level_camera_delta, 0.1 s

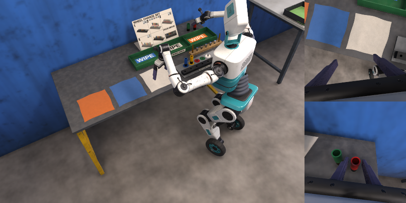R 323 1380 2210, -34 71 62, 88 0 48, 48. L -43 1245 1355, -16 98 13, 64 0 76, 128. Base. Camera 2264, -6 76 65, 100 8 0

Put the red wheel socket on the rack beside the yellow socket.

R497510506500501500500 L500500500 B500500500
